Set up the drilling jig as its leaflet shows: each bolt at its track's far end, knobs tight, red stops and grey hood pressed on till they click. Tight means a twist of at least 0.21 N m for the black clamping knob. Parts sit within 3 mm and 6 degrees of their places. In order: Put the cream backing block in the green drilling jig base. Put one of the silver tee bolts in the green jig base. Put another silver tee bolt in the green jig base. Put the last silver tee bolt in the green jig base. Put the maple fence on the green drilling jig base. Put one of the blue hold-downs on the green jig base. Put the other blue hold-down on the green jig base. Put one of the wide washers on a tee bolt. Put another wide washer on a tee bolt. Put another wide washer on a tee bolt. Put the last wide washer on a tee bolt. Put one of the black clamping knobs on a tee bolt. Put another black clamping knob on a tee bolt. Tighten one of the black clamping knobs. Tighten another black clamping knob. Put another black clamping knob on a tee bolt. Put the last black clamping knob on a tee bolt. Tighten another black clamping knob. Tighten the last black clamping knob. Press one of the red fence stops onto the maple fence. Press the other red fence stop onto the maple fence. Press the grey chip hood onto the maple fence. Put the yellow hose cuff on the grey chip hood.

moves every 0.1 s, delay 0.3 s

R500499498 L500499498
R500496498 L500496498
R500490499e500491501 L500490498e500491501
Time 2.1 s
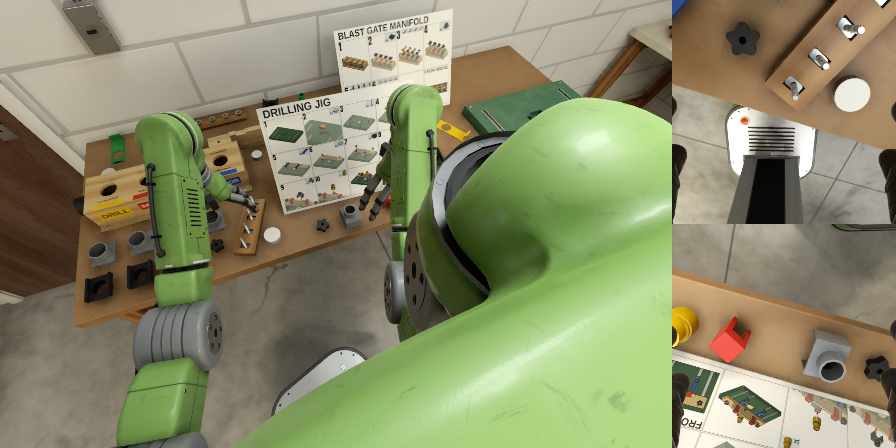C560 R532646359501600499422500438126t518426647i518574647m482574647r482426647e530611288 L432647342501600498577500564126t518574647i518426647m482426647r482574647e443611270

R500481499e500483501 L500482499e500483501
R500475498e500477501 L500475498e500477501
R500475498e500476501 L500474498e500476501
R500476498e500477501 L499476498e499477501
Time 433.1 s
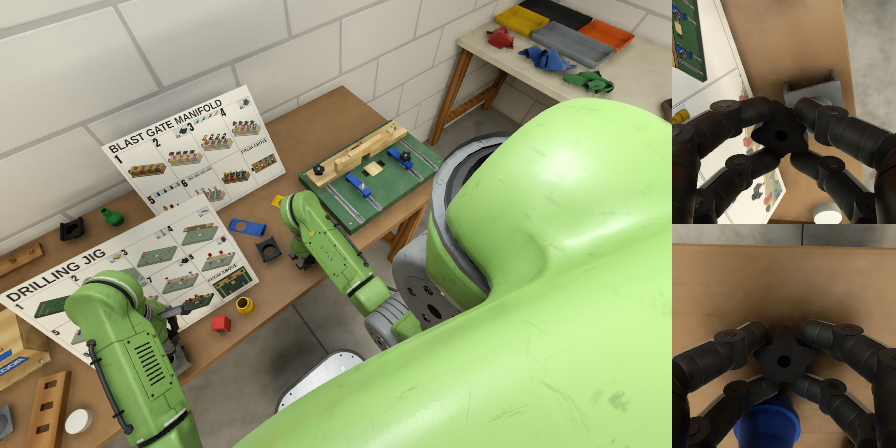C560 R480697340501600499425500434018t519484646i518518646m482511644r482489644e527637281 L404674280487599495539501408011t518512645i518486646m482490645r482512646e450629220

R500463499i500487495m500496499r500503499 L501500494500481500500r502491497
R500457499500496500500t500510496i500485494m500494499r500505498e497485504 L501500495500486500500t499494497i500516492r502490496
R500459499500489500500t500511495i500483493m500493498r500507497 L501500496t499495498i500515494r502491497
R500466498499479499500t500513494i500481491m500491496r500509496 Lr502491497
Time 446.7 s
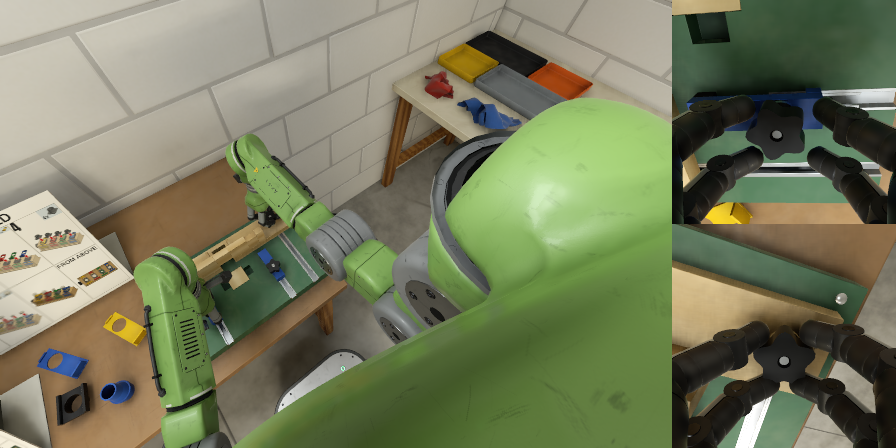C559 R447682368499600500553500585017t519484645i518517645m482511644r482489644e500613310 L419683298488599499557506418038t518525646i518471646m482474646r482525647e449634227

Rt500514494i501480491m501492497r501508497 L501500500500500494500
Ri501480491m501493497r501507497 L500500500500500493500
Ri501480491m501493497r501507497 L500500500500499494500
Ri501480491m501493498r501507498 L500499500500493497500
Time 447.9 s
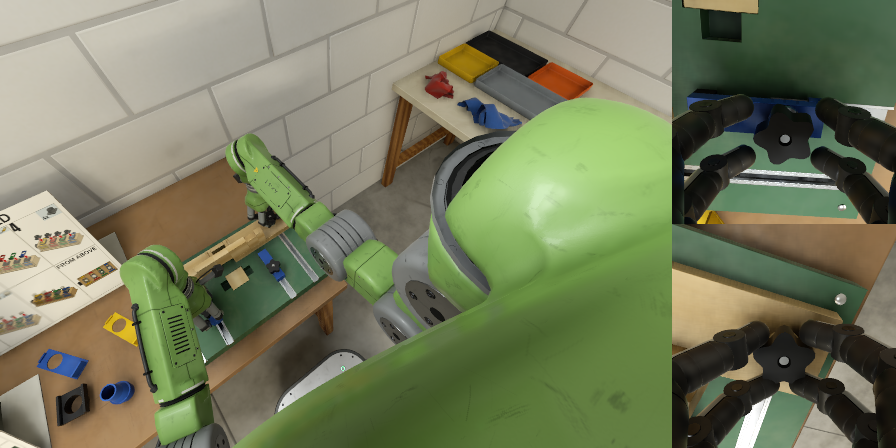C560 R447682368499600500553500585017t519484645i518517645m482511645r482489645e501613310 L420683298498600499569500427037t518527647i518473647m482473647r482526647e447634229

Ri501480491m501494498r501506498 Lt500496499i500506498m500506498r500494498
Ri501480491m501494498r501507498 Lt500493497i500512495m500513495r500488495
Ri501480491m501494498r501507498 L500500499t500488494i500518491m500520491r500482491
Ri501480491m501494498r501506498 Lr500482492
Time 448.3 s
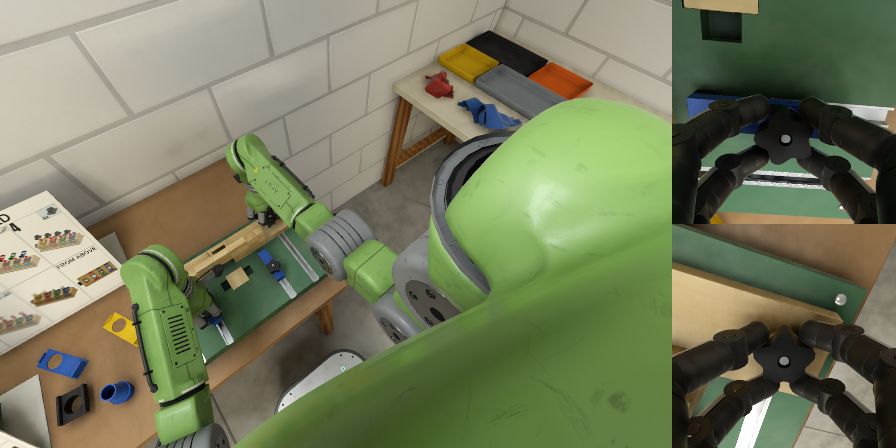C560 R447682368499600500553500585017t519484645i518517645m482511645r482489644e501613310 L420683298498600499569500427015t518516647i518484647m482483647r482516647e447634229

R500500500500501500500i501480491m501494498r501506498 L500499499500501500500t500488495r500482493
R500500500500517500500i501480491m501494498r502506498 L500499500500517500500i500515494r500482493
R500500500500538500500i501480491m501494498r502506498 L500499500500539500500
R501500500501550500500i501480491m501494498r502506498 L500499500501551500500m500517493
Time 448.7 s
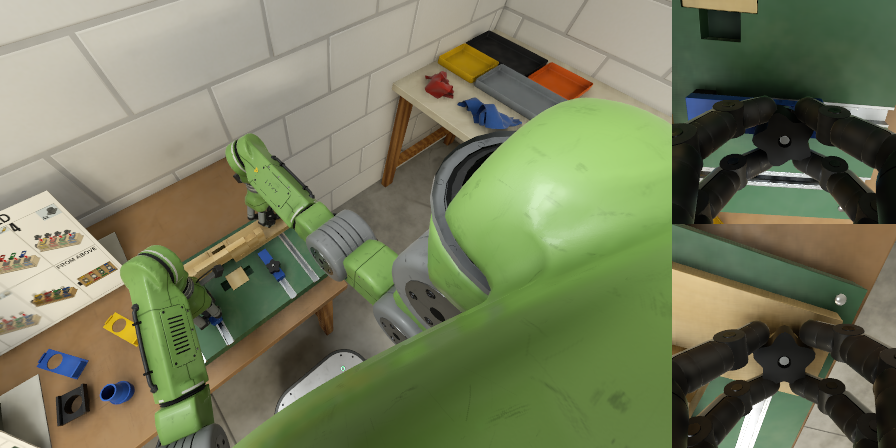C560 R447682368499600500554500584017t519484645i518517645m482511645r482489645e501613310 L420683298498600498568500427010t518514645i518488645m482487645r482514645e447634229

R501501500501553500500i501480491m501494498r502506498 L500499500501554500500e500491499
R500501500501554500500i501480491m501494498r502506498 L500499500500554500500
R500501500500554500500i501480491m501494498r502506498 L500499501500554500500
R500500501500553500500t499514494i501480491m501494498r502506498 L500499501500554500500
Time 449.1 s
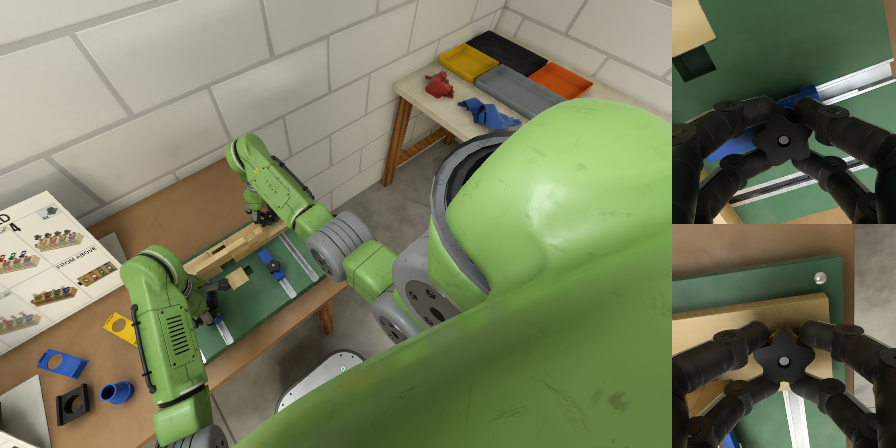C560 R448682368500600501589500545017t519484645i518517645m482511645r482489645e501615310 L419683298498600500519500402010t519513645i518487645m482487646r482513646e447633229

R500500501500553500500i501480491m501494498r502506498 L500499501500554500500
R501500501501554500500i502480491m501494498r502506498 L500499500500554500500
R501500500501554500500i502480491m501494498r502506498 L500499500501554500500
R500500500500553500500i502480492m501493498r502506498 L500500500501554501500
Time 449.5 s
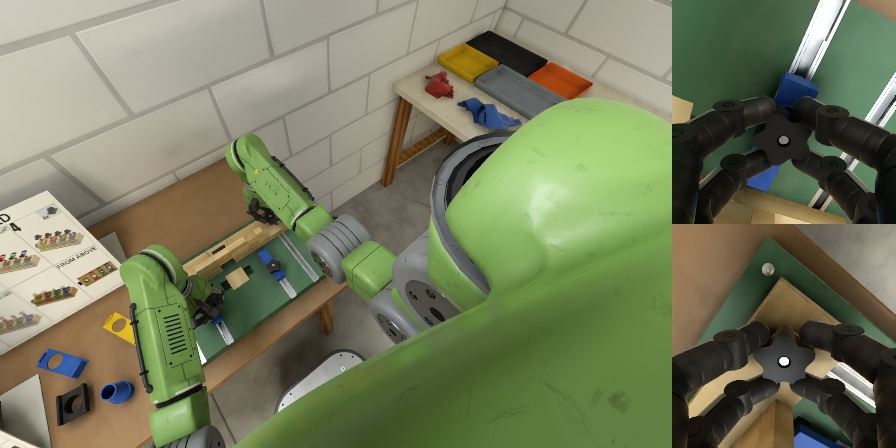C560 R450682369500600500592500460017t518484645i518517645m482511645r482489645e501618310 L418683298499600501436500423010t519513645i518487645m482487646r482513646e447629229

R500500500500553500500i502480492m501493498r502506498 L500500500501554501500
R500500500500553500500i502480492m501493498r502506498 L500499500500554500500
R500500500500553500500i501480492m501493498r502506498 L500499500500554500500
R500500501500553500500i501480492m501493498r502506498 L500499501500554500500
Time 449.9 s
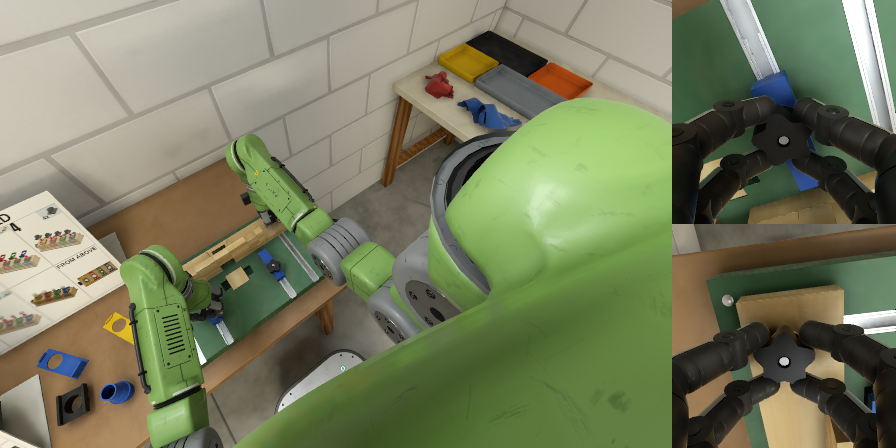C559 R450682368501600500546500411017t518484645i518517645m482511645r482489645e501620310 L417683299500600502402500482009t519513645i518487645m482487646r482513646e447628228

R501500500500553500500i501480492m501493498r502506498 L500499500501554500500e500490500
R501500500500553500500i501480492m501493497r502506497 L500499500501554500500
R501501500501553500500i501480492m501493497r502506497 L500499500501554501500t499489496i500516494m500518492r500482492
R501501500501553500500i501480492m501493497r502506497 L501499500501554501500
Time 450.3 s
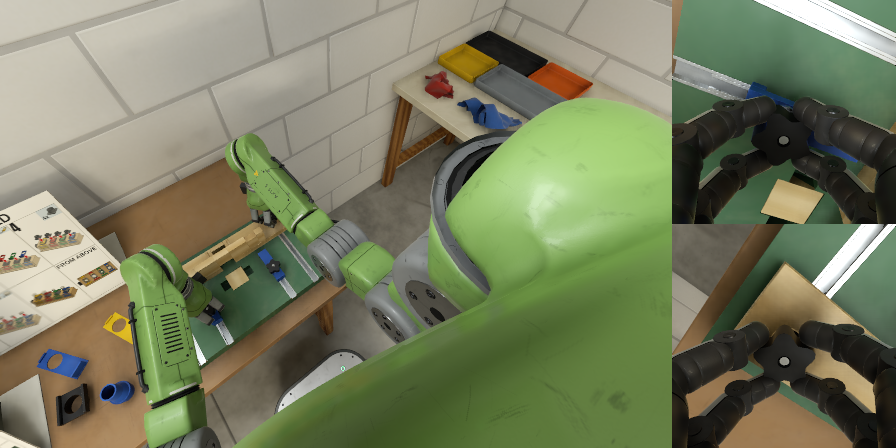C560 R451682367501600499471499404017t518484645i518517645m482511645r482489645e500622310 L417683300502600501418501557009t519513645i518487645m482487646r482513646e447625229

R501501500500553500500i501480492m501493497r502506497 L500499500500554500500
R500501500500553500500i501480492m501493497r502506497 L500499500500554500500
R500501500500553500500i501480492m501493497r502506497 L500500500500554500500
R500501500500553500500i501481492m501493498r502506498 L500500500501554500500
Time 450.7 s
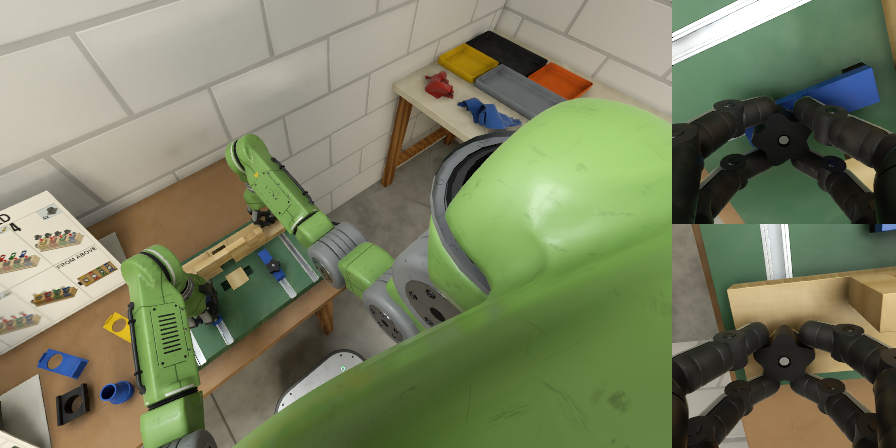C559 R450682366501600499408500461017t518484645i518517645m482511645r482489645e500625310 L418683301502600500492501600009t518513646i518487646m482487646r482513646e447621228

R501501501501553500500i501481492m501493498r502506498 L500500500501554500500
R501501501501553500500i501481492m501493498r502506498 L500499499500554500500
R500501500501553501500i501481492m501493497r502507497 L500499500500554501500
R500501500501553501500i501481492m501494497r502507497 L500500500501554500500
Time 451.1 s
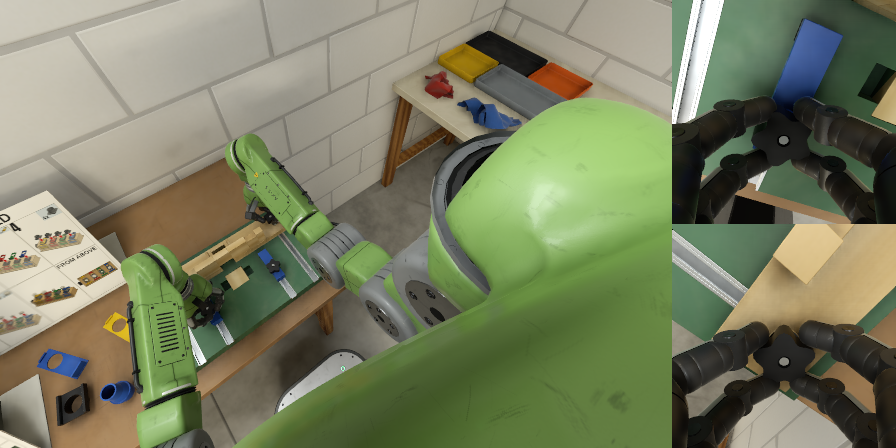C559 R449682365500600498404500527017t518484645i518517645m482511645r482489645e500626311 L418683301502600498558500582009t518513646i518487646m482487646r482513646e447619229

R500501500500551500500i501480491m501494497r502507497 L500499500501553500500e500490500
R500501500500535500500i501480491m501494497r502506497 L499499500500536500500
R500500500501515500500i501480491m501494497r502506498 L500499500500515500500
Ri501480491m501494497r502506498
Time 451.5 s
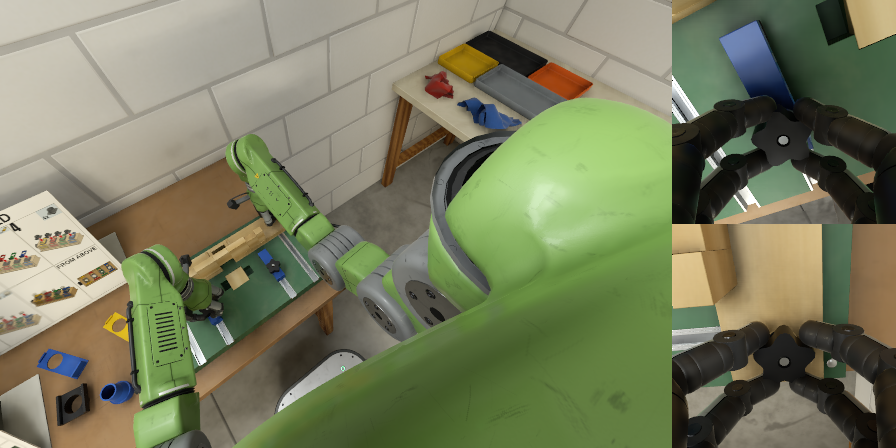C559 R447682366499600499458500591017t518484645i518517645m482511645r482489645e500628311 L419683300500600498600500507009t518513646i518487646m482487646r482513646e447615228

Ri501480491m501494498r502506498
R501500500500500500500t500512495i501483493m501495498r501505498 Lt500490495i501514494m501515494r501485493
Rt500505498i501493497m500498499r501502499 Lt500496498i500506498m500506498r500493498
Rt500499500i500501500m500501500r500499500 Lt500501500i500499500m500499500r500501500
Rr500499500 Lt500501500i500499500
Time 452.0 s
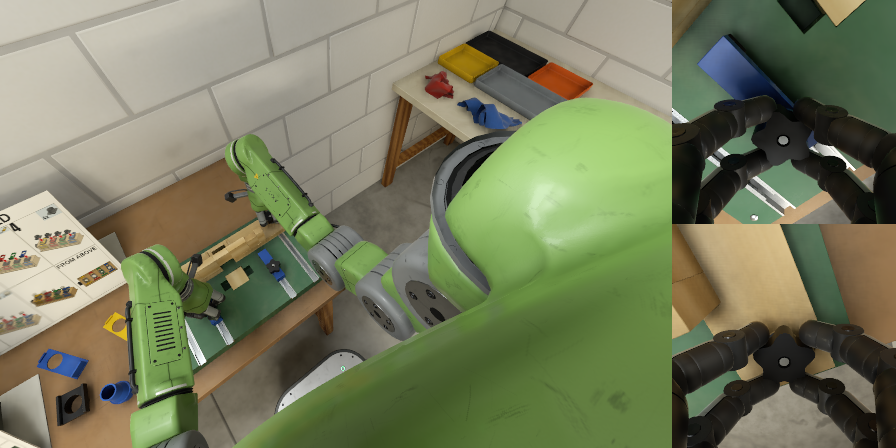C560 R447682366499600500471500596017t518484645i518517645m482511645r482489645e500628310 L419683300500600498600500494009t518513646i518487646m482487646r482513646e447614228

Rt500499500i500501500m500502500r500498500 L500500500t500501500i500498500m500499500r500501500
Rt500498500i500502500m500503500r500498500 Lt500502500i500498500m500498500r500502500
Rt500496500i500505500m500506500r500494500 Lt500504500i500495500m500495500r500504500
Rt500492501i500508501m500512501r500487502 Lt500511500i500487500m500487500r500511500
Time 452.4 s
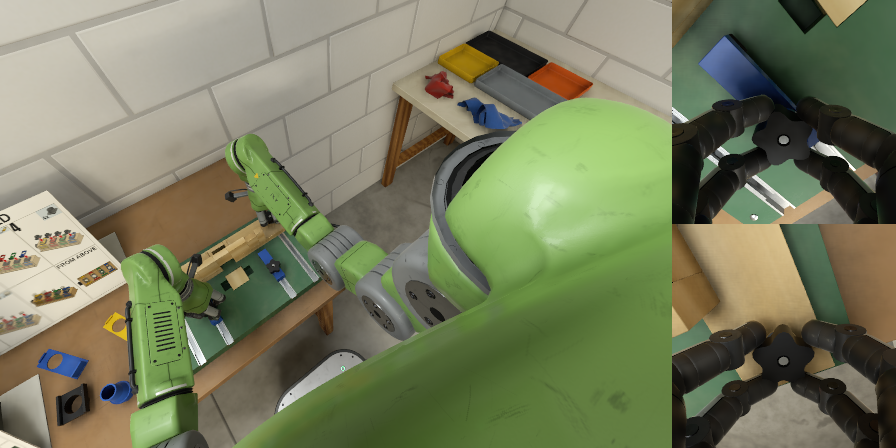C560 R447682367499600500471500596021t519482645i518519645m482512645r482488645e500628310 L419683300500600498600500494013t519515646i518486646m482485646r482515646e447614228

R500500499t500492501i500506501m500511501r500487502 Li500484500m500485500r500511500
Rt500496501i500503501m500508501r500492501 Li500485500m500485500r500507500
Li500496500m500495500
R501493499t500501500 Li500502500m500501500
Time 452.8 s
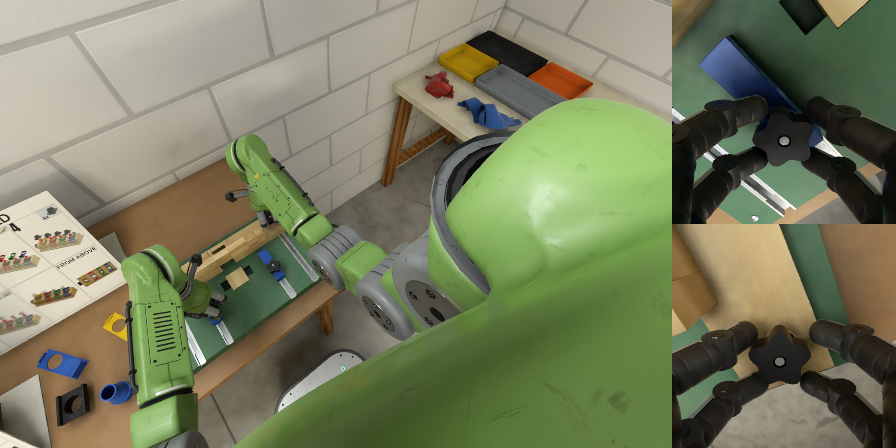C560 R447682366499600500471500596036t519474646i518526646m482522646r482477646e500628310 L419683300500600498600500494033t519525646i518476646m482476646r482524646e448614228

R501486498 Lm500504501
R501484498
R501488498500498500500 L501499499500499500500
R500493499500483500500e499493501 L500499499500482500500
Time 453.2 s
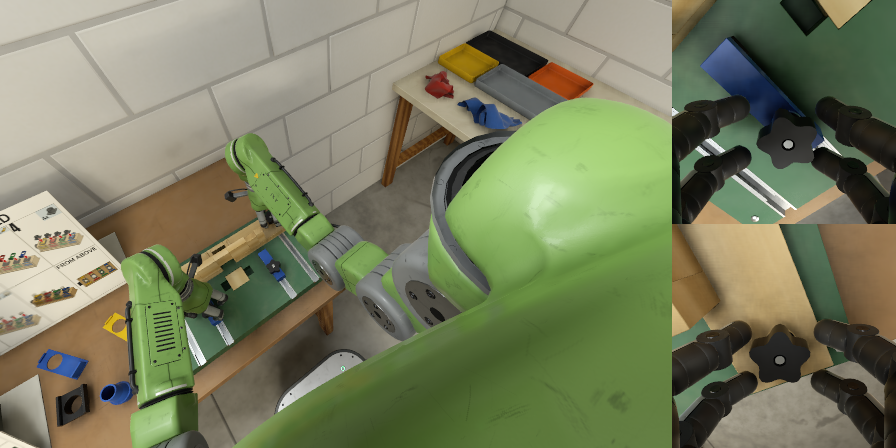C560 R447681366499600500471500596037t519473647i518526646m482526646r482474646e501628310 L419683299500600498600500494039t519527646i518472646m482471646r482526646e448614228

R500497500500462500500 L500500499500461500500
R500499500500450500500 L500500499500449501500
R501499500500448500500 L501499499500446501500
R501499499500448500500 L501499499500445500500
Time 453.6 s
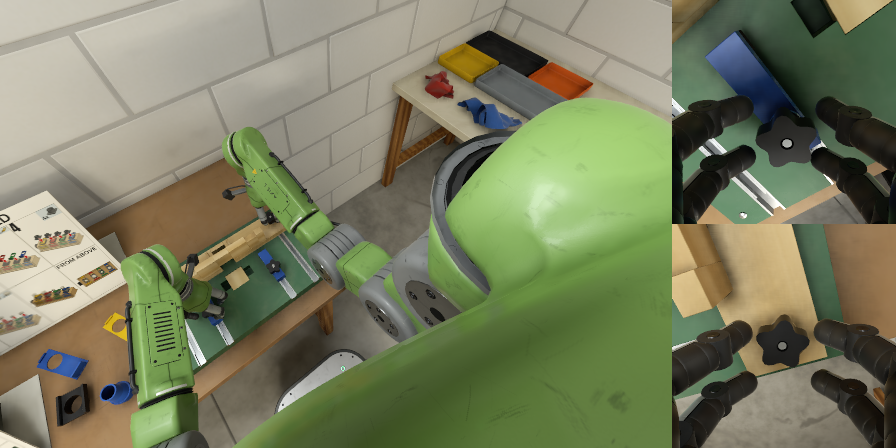C560 R448677366499600500447500585037t519473647i518526646m482526646r482474646e500625310 L419683300501600498598500521037t519527646i518473646m482474647r482526646e448615228

R501499499500447500500 L501500499500445500500
R501499499500447500500 L500499499500445500500
R501499499500447500500 L500499499500445500500
R500499499500448500500 L500499499500445500500
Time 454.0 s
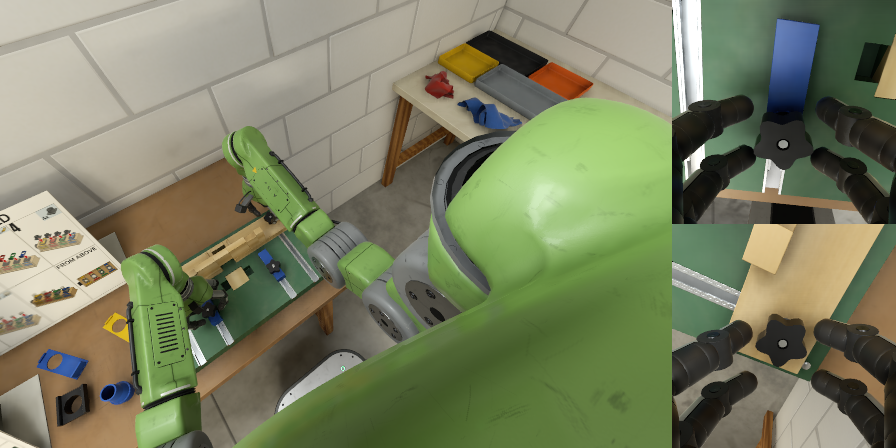C560 R449676365499600499406500533037t519473647i518526646m482526646r482474646e501624310 L419683300502600498561500579037t519527646i518473646m482474647r482526646e448618228

R500499499500448500500 L501500500500446500500
R500499499500447500500 L501500500500446500500
R501499499500447500500 L501500499500445500500
R501499499500448500500 L501499499500445501500e500503501
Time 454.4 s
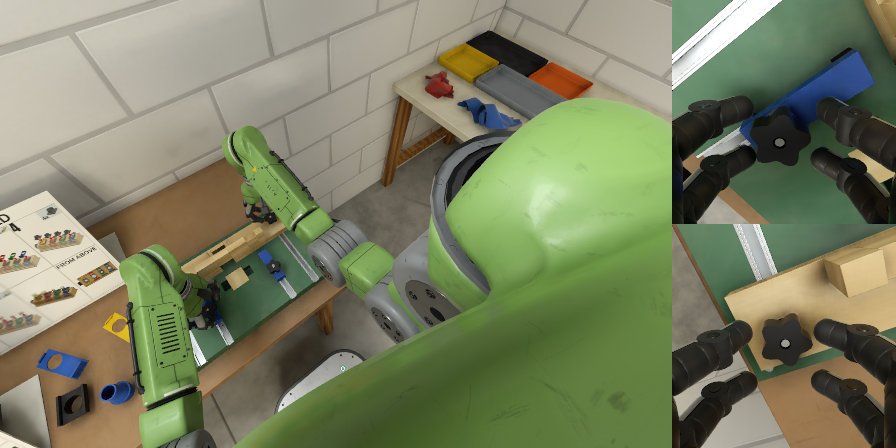C560 R450676365500600499414500450037t519473647i518526646m482526646r482474646e501622310 L418683300502600500476500597037t519527646i518473646m482474647r482526646e448622228

R501499499501448500500 L501500499500446500500
R501499499500447500500 L501500499500446500500
R501500498500447500500e500491500 L500499499500445500500
R500499499500447500500 L500499499500445500500
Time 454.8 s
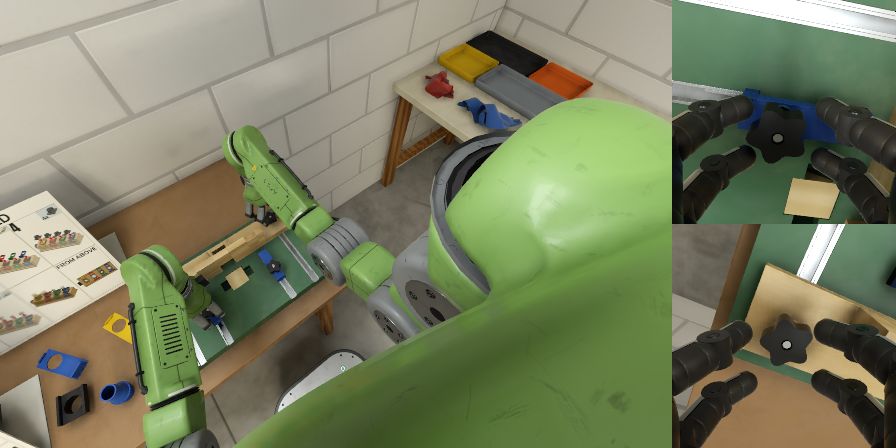C560 R451676367501600500473500404037t519473647i518526646m482526646r482474646e501620309 L417683299501600502414500550037t519527646i518473646m482474647r482526646e448624228

R501500499500448500500 L500500499500445500500
R501499499500448500500 L500500499500445500500
R501499499500447500500 L501499499500445500500
R500499499500447501500 L501499499500446500500
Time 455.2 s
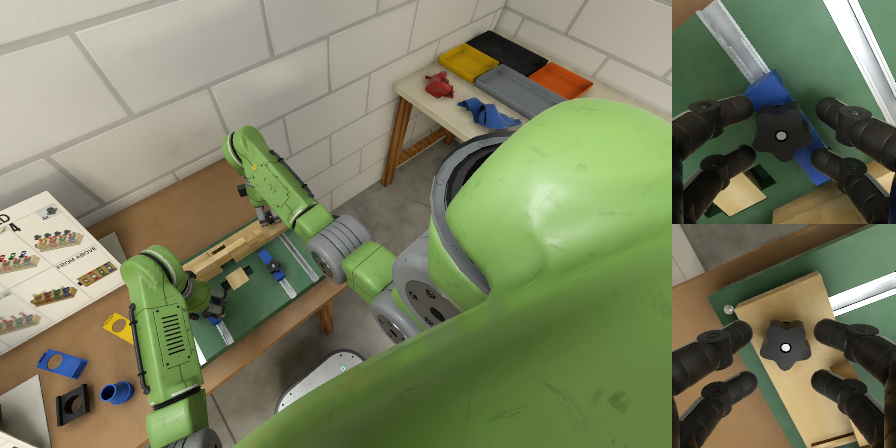C560 R451676368501600500540499408037t519473647i518526646m482526646r482474646e501617309 L417683298500600502402500483037t519527646i518473646m482474647r482526646e448627228

R500499499500447501500 L501499499500446500500
R501500499500448500500 L500499499500445500500
R501500499501448500500 L500499499500445500500
R501499500501447500500 L500500499500445500500
